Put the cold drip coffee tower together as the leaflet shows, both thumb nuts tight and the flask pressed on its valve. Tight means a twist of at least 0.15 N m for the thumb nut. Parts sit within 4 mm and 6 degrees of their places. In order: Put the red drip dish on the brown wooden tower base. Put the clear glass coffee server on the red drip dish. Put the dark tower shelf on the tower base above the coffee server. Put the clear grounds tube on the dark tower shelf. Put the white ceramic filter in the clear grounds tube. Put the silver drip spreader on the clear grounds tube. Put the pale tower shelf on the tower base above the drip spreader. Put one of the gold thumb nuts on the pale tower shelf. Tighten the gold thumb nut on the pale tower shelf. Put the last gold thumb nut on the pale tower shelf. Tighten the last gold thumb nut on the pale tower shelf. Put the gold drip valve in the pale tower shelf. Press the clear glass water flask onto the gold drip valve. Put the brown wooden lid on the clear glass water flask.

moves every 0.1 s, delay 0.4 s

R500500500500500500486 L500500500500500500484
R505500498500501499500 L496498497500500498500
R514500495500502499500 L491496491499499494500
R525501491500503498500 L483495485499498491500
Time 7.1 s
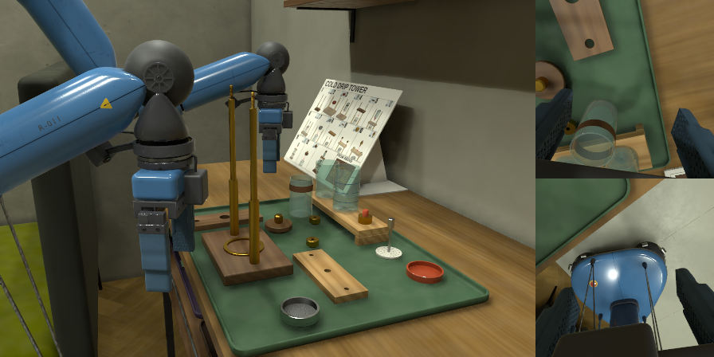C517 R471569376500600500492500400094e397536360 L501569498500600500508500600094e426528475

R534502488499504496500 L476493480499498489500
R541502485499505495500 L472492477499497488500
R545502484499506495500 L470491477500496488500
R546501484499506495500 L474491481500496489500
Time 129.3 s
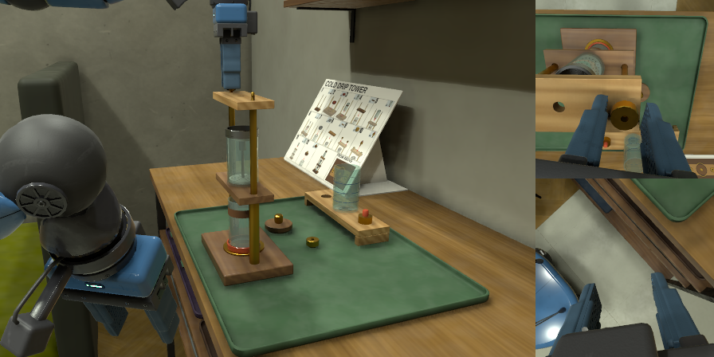C517 R468575355509589545598500480051e384543328 L484521450500600500452500588033e405477440

L500500500499446500500
L500499500500446500500
L500499500500446500500
L500500500500446500500
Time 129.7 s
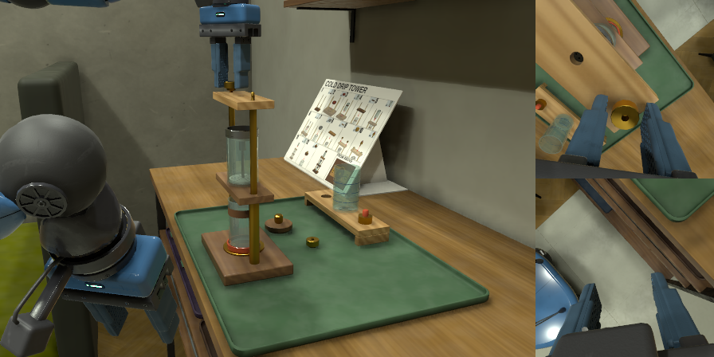C517 R468575355509589545598500480051e384543328 L483521450500600500403500525033e405477440

L499500500500446500500
L499500500500446500500
L500500500500446500500
L500499500500450500500
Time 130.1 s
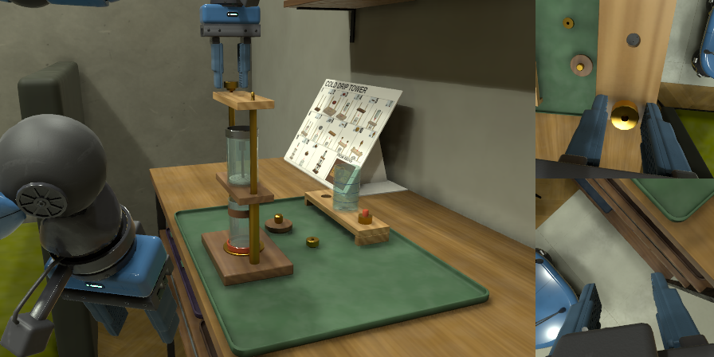C517 R468575355509589545598500480051e384543328 L484520450500600499412500453033e406476441

L500499500500470500500
L500500500500490500500
hold
L499499500500500500467
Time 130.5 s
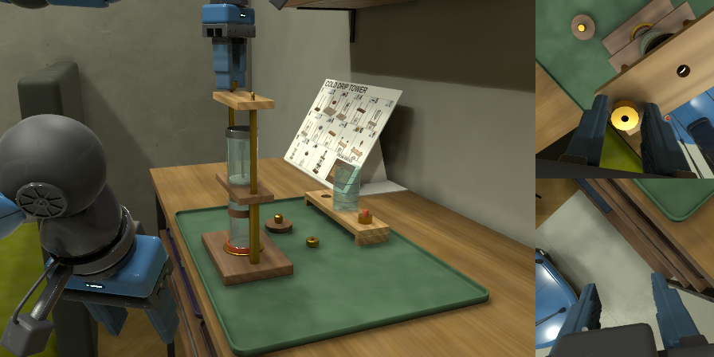C517 R468575355509589545598500480051e384543328 L483520450500600499483499401033e406476441

hold
hold
hold
hold
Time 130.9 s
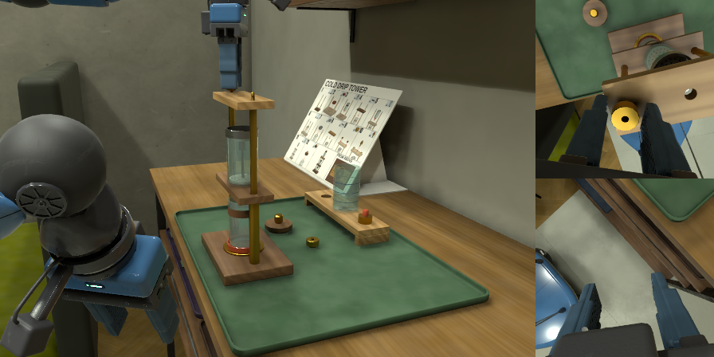C517 R468575355509589545598500480051e384543328 L483520450500600499492499400033e405476441

L500500500
L500500500500504500500
L500500500500523500500
L500500500500544500500
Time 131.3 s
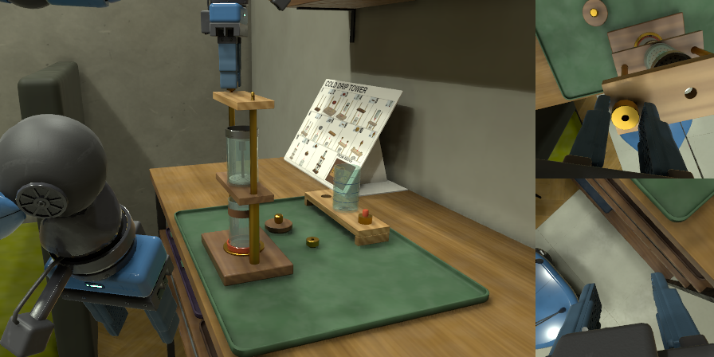C517 R468575355509589545598500480051e384543328 L483520450500600499492499400024e405476441

L500500500500552500500
L500500500500553499500
L500500500500554499500
L500500500500554500500
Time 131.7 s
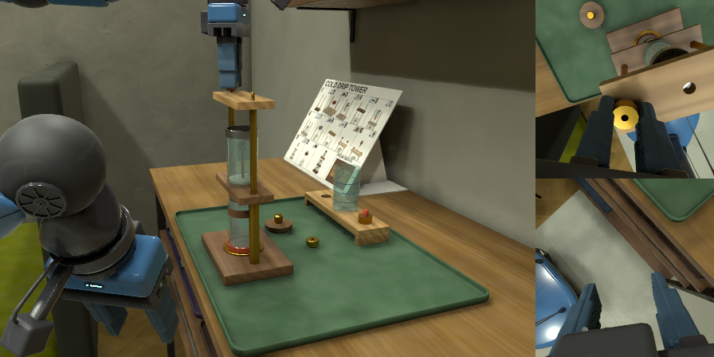C517 R468575355509589545598500480051e384543328 L483520450500600499458499409024e406476441

L500500500500554500500
L500500500500554500500
L500500500500554500500
L500500500500554500500
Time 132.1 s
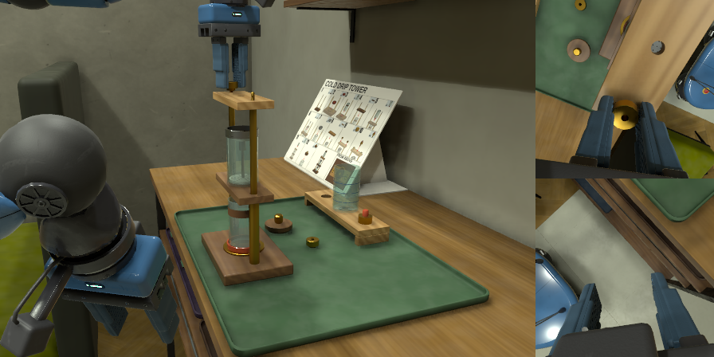C517 R468575355509589545598500480051e384543328 L483520450500600499408500460024e406476441

L500500500500554500500
L500500500500554500500
L500500500500553500500
L500500500500554500500
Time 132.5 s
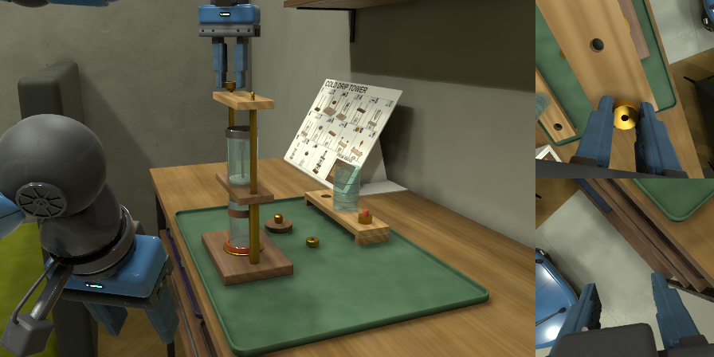C517 R468575355509589545598500480051e384543328 L484520450500600500409500541024e406476441

L500500500500554500500
L500500500500554500500
L500500500499554500500
L500500500499554500500
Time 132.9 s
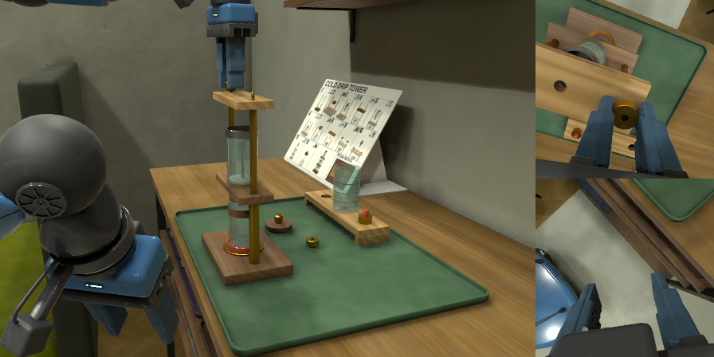C517 R468575355509589545598500480051e384543328 L484521450499600500479500598024e406476440

L500500500500554500500
L500500500500554500500
L500500500499554500500
L500500500500553500500
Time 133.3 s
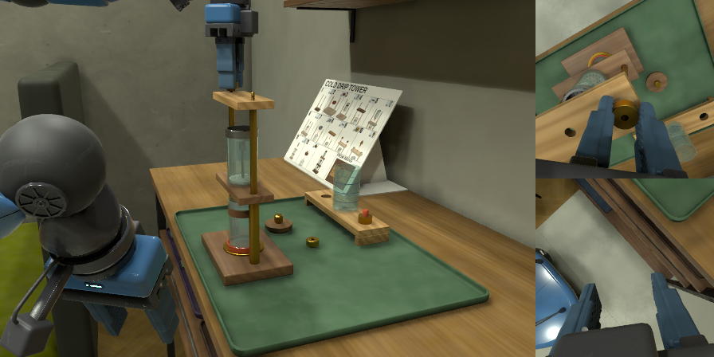C517 R468575355509589545598500480051e384543328 L484521450500600500558500581024e406476440

L500500500500554500500
L500500500500554500500
L500500500500553500500
L500500500500554500500
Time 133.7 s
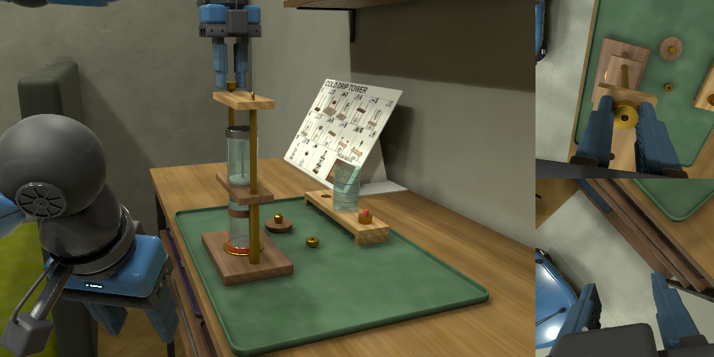C517 R468575355509589545598500480051e384543328 L483521450500600500599500512024e406476440

L500500500500554500500
L500500500500550500500
L500500500500531500500
L500500500500510500500
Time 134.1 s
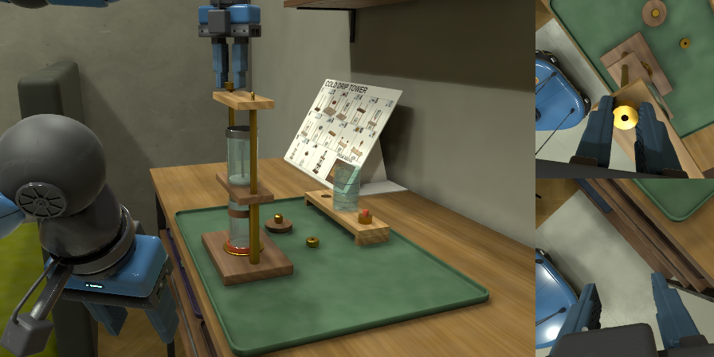C517 R468575355509589545598500480051e384543328 L483521450500600500582500443024e405477440

hold
hold
L500500500500500500514
L500500500500500500509
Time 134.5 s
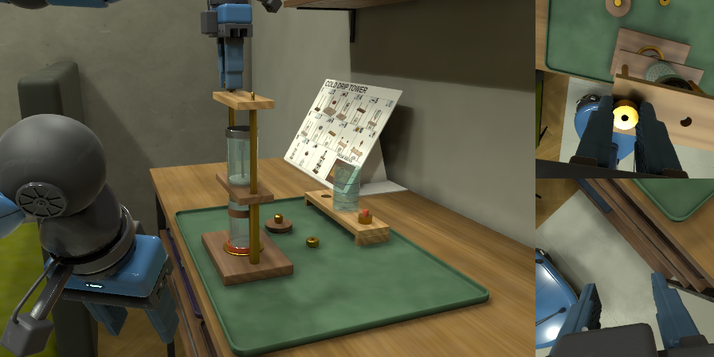C517 R468575355509589545598500480051e384543328 L483521450500600500537500407024e405477440

hold
hold
L500499500500488500500
L500499500500466500500
L499500500500451500500
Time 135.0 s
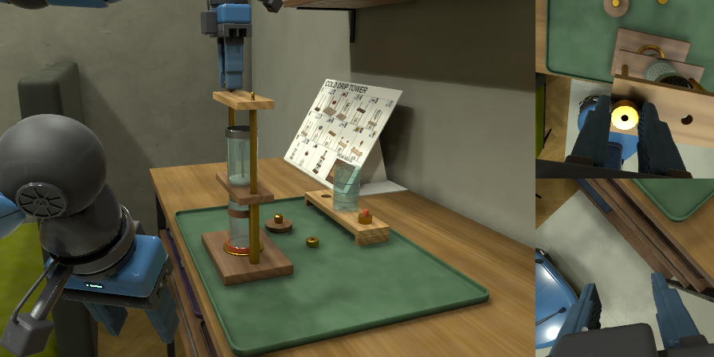C517 R468575355509589545598500480051e384543328 L483521450500600500536500407038e405477440

L499500500500447500500
L500500500500446500500
L500499500500446500500
L499499500500446500500
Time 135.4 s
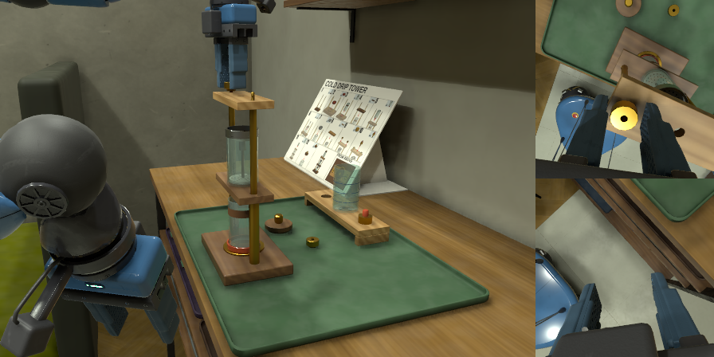C517 R468575355509589545598500480051e384543328 L483521450500600500573500432033e405477440

L499500500500446500500
L499500500500446500500
L500499500500446500500
L500499500500446500500
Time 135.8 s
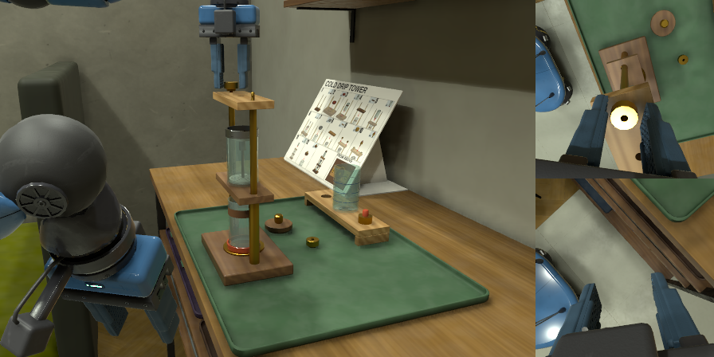C517 R468575355509589545598500480051e384543328 L483521450500600500598500519033e405477440

L500499500500446500500
L499500500500446500500
L500500500500446500500
L500500500500447500500
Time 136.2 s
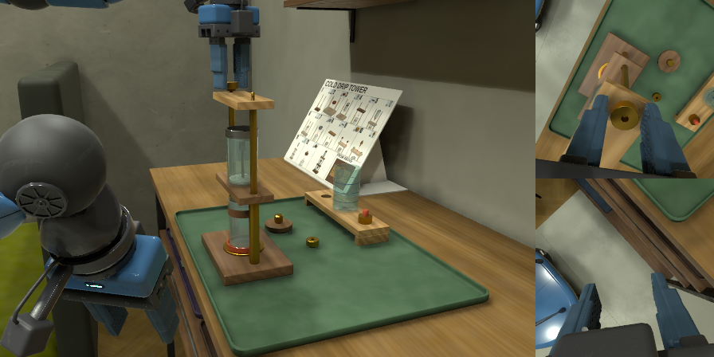C517 R468575355509589545598500480051e384543328 L483521450500600500552500586033e405477440

L500499500500447500500
L499500500500446500500
L499500500500446500500
L499500500500446500500
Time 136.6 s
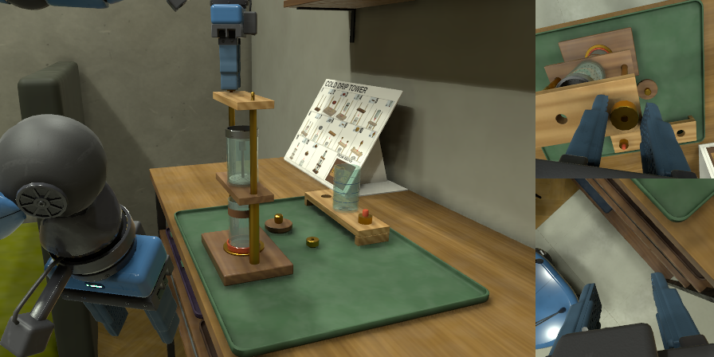C517 R468575355509589545598500480051e384543328 L484521450500600500482500598033e405477440

L500499500500446500500
L500499500500446500500
L500499500500447500500
L500500500500447500500
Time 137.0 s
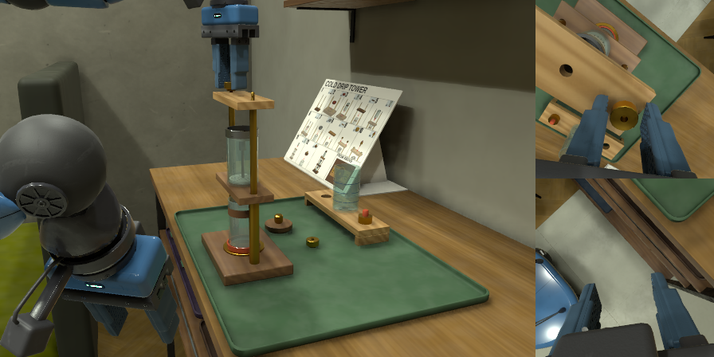C517 R468575355509589545598500480051e384543328 L483521450500600500415500553033e405477440

L500500500500446499500
L499500500500446499500
L499500500500446500500
L500499500500446500500
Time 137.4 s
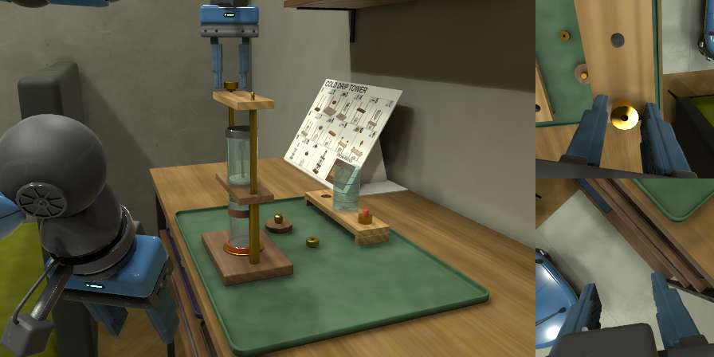C517 R468575355509589545598500480051e384543328 L483521450499600500404499473033e406476440

L500499500500447500500
L500500499500459500500
L500500500500481500500
hold
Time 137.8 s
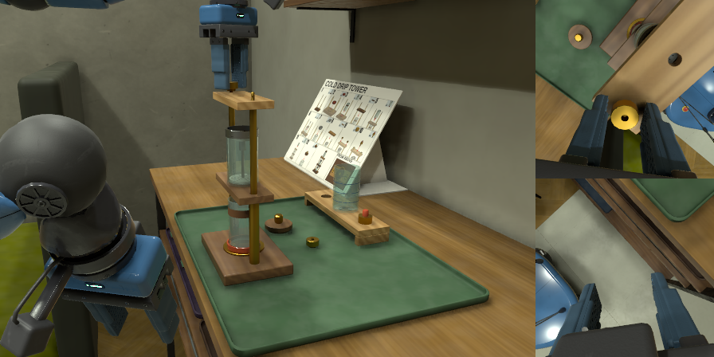C517 R468575355509589545598500480051e384543328 L483521450500600500465500406033e405477440

hold
L499499500500500500467
hold
hold
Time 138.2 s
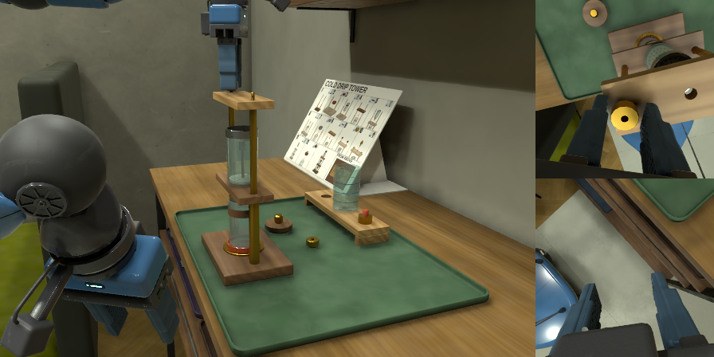C517 R468575355509589545598500480051e384543328 L483521450500600500492500400033e405477441

hold
hold
L500500500
hold
hold
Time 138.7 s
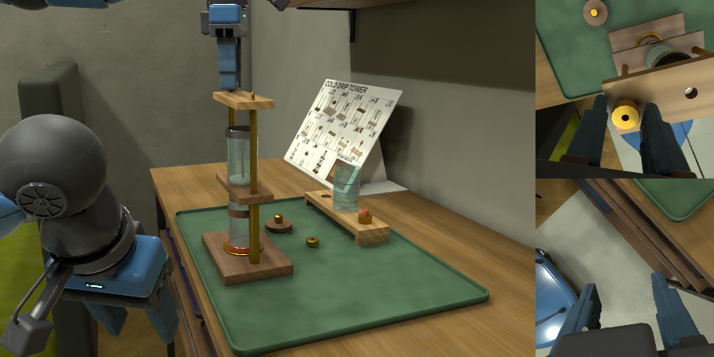C517 R468575355509589545598500480051e384543328 L483521450500600500492500400024e405477441

L500500500500513500500
L500500500500535500500
L500500500500549500500
L500500500500553500500
L500500500500554500500
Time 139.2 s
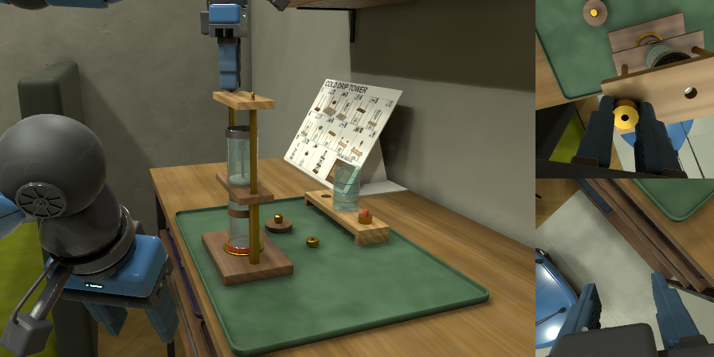C517 R468575355509589545598500480051e384543328 L483521450500600500484500401023e405477440

L500500500500554500500
L500500499500554500500
L500500499500554500500
L500500499500554500500
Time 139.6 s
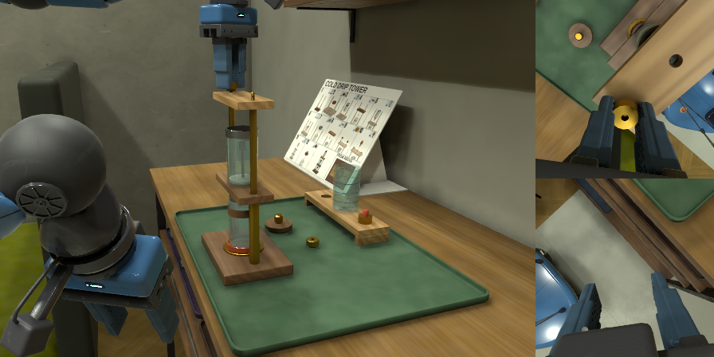C517 R468575355509589545598500480051e384543328 L483521450500600500418500442023e405477440

L499500499500553500500
L499500499499554500500
L499500499499554500500
L499500499500554500500
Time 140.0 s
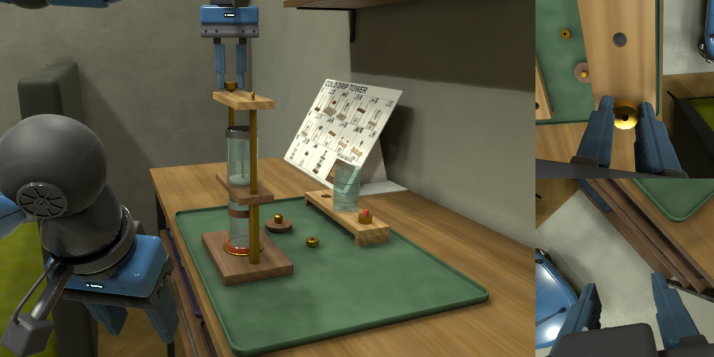C517 R468575355509589545598500480051e384543328 L484521450500600500402500521023e405477440

L499500499500554500500
L499500500500554500500
L499500500500554500500
L499500500500553500500
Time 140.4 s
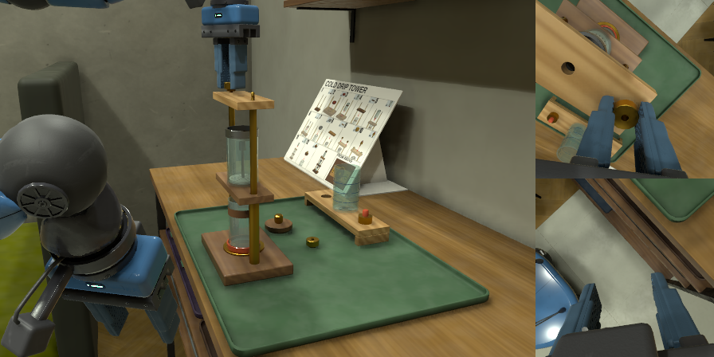C517 R468576355509589545598500480051e384543328 L484521450500600500441500581023e405477440

L499500500500554500500
L499500500500554500500
L499500500500554500500
L499500500500554500500
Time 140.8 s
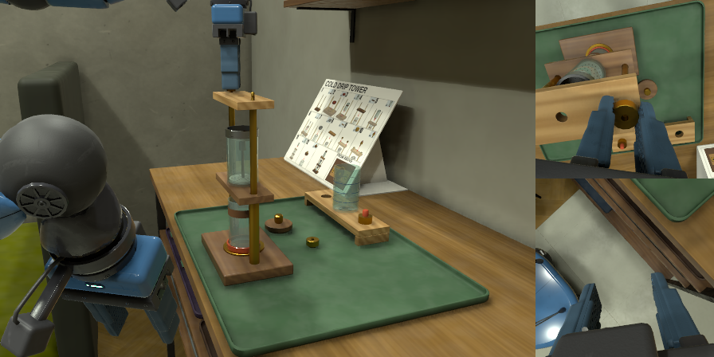C517 R468576355509589545598500480051e384543328 L484521450500600500530500595023e405477441

L499500500500554500500
L499500500500554500500
L499500500500553500500
L500500500500554500500
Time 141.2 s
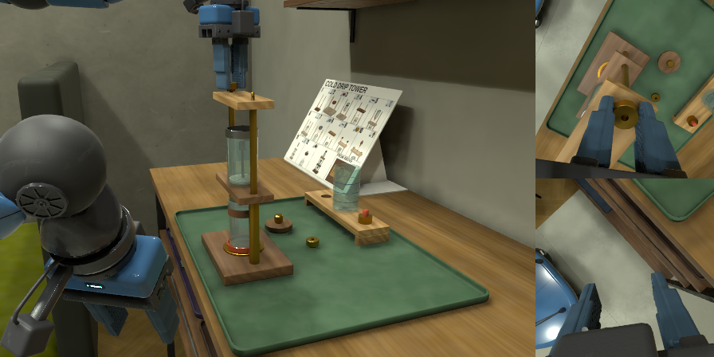C517 R468576355509589545598500480051e384543328 L484521450500600500591500541023e405477440

L500500501500554500500
L500500501500554499500
L500500501500553499500
L500500500500541500500
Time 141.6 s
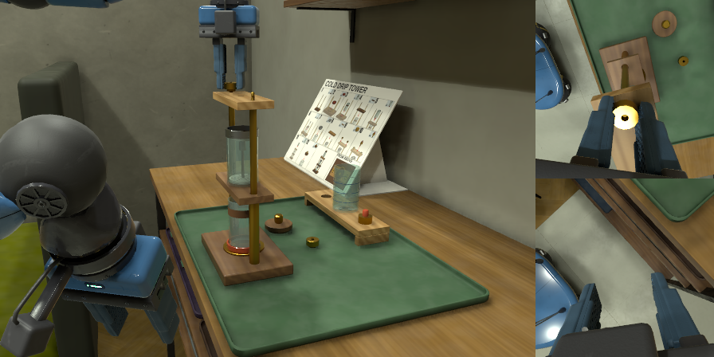C517 R468575355509589545598500480051e384543328 L483521450500600500596500471023e406476440

L500500500500520500500
hold
hold
L500500500500500500515
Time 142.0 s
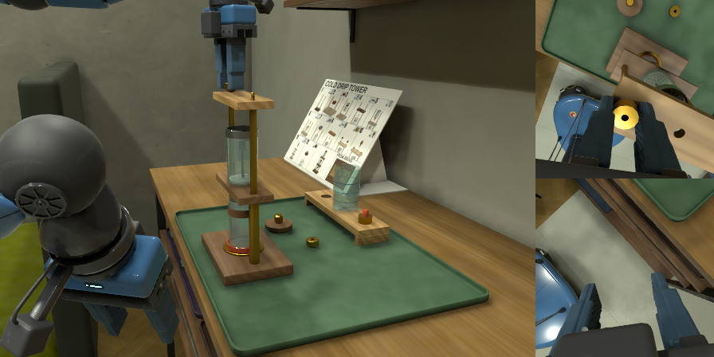C517 R468575355509589545598500480051e384543328 L483521450500600500540500408023e405477440

L500500500500500500510
hold
hold
hold
hold
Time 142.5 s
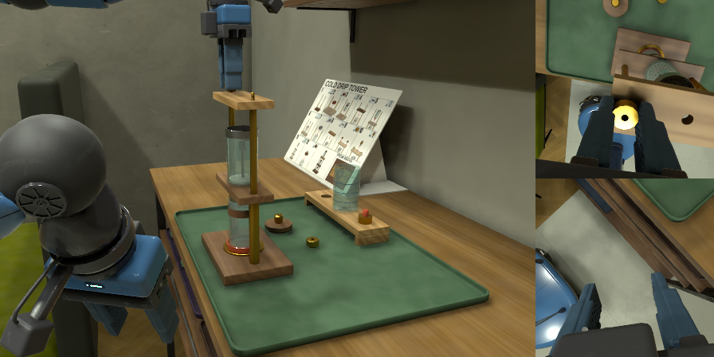C517 R468575355509589545598500480051e384543328 L483521450500600500536500407024e405477440

L499499500500496500500
L499499500500477500500
L500499500500456500500
L500499500500448500500
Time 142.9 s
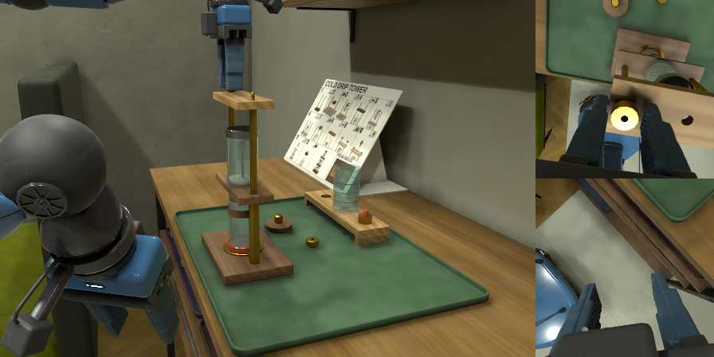C517 R468575355509589545598500480051e384543328 L483521450500600500537500407033e405477440

L500500500500447500500
L500500500500446500500
L499499500500446500500
L499499500500446500500
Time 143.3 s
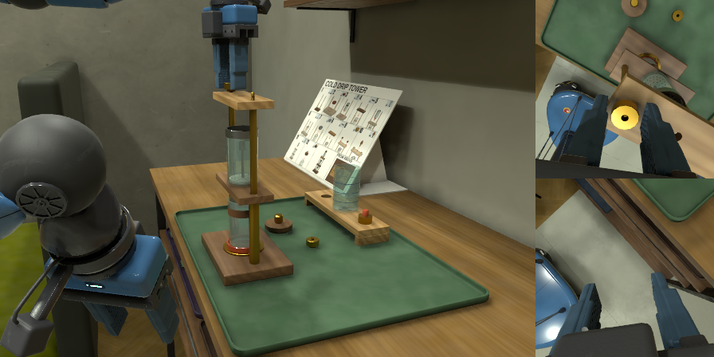C517 R468575355509589545598500480051e384543328 L483521450500600500580500440033e405477440

L500500500500446500500
L500500500500446500500
L499500500500446500500
L499500500500446500500
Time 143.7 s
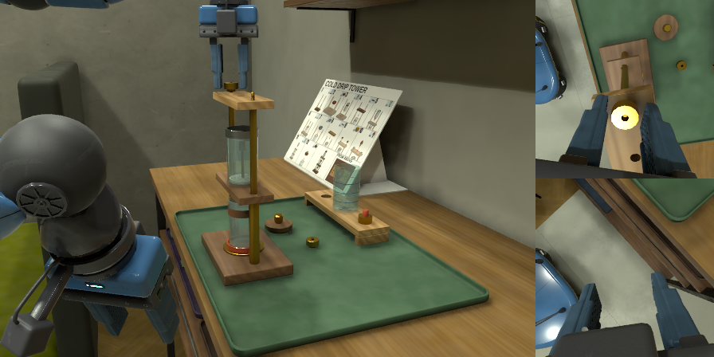C517 R468575355509589545598500480051e384543328 L483521450500600500598500519033e405477440

L500499500500446500500
L500499500500446500500
L500500500500446500500
L500500500500446500500
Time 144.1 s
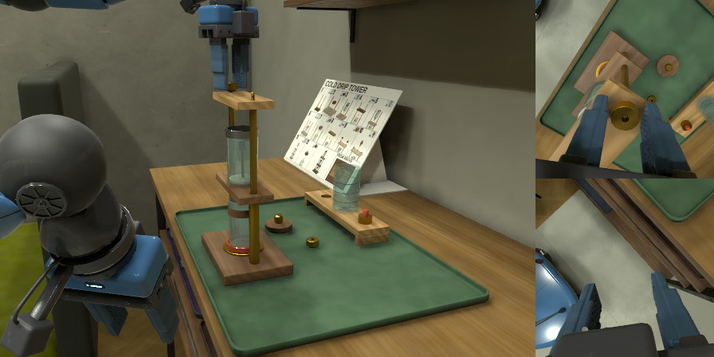C517 R468575355509589545598500480051e384543328 L483521450500600500552500585033e405478440

L500499500500447500500
L499499500499447500500
L499500500499446500500
L500500500500446500500
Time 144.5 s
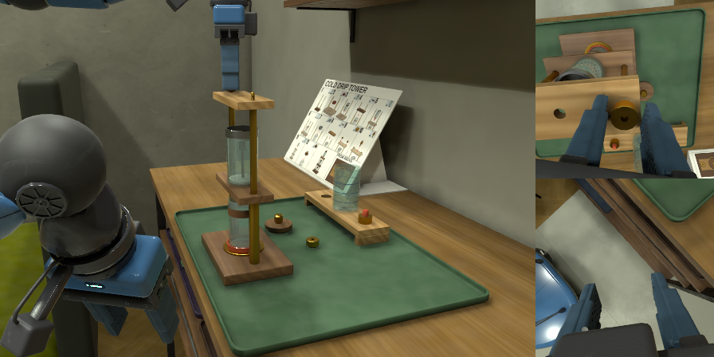C517 R468575355509589545598500480051e384543328 L484521450500600500462500592033e405477440

L500500500500446500500
L499500500500446500500
L499500500500446500500
L500499500500446500500
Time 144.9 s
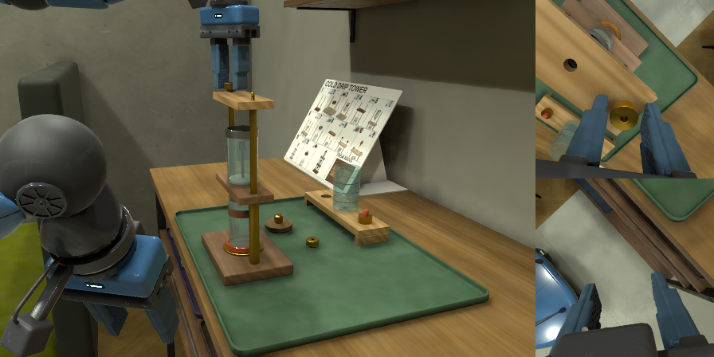C517 R468575355509589545598500480051e384543328 L484521450500600500406500534033e405477441

L500499500500446500500
L500499500500447500500
L500500500500446500500
L500500500500446500500
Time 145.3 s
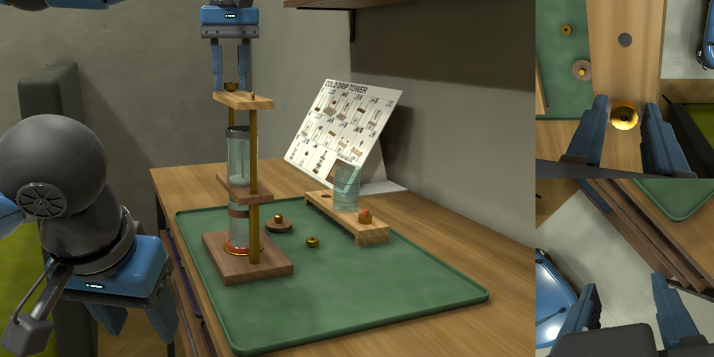C517 R468575355509589545598500480051e384543328 L483521450500600500407500462033e405477441

L499500500500450500500
L499499499500469500500
hold
hold
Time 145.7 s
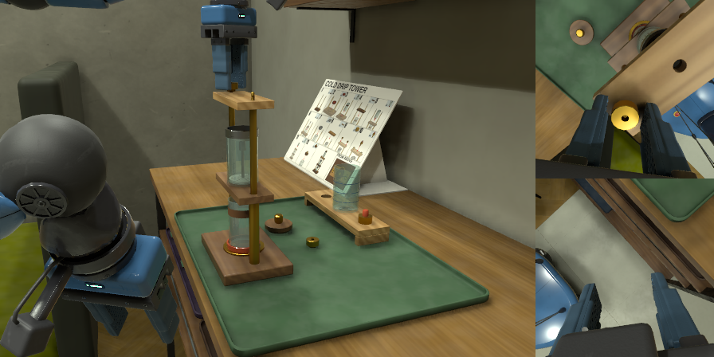C517 R468575355509589545598500480051e384543328 L483521450500600500475500403033e405477441

L500500500500500500467
hold
hold
hold
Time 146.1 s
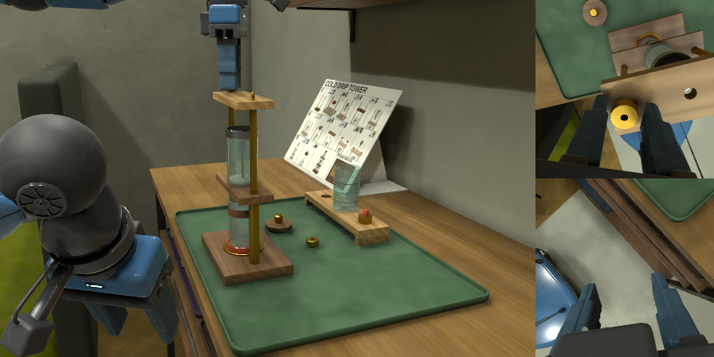C517 R468575355509589545598500480051e384543328 L483521450500600500492500400033e405477440

L500499500500504500500
L500499500500523500500
L500499500500544500500
L500499500500553500500
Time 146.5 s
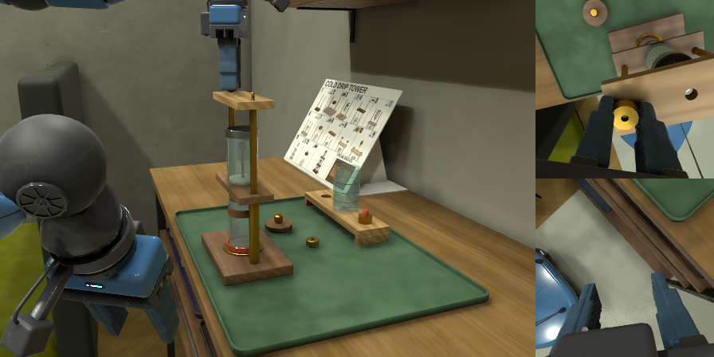C517 R468575355509589545598500480051e384543328 L483521450500600500492500400024e405477440

L500499500500554500500
L500499500500553500500
L500499499500554500500
L500499499500554500500
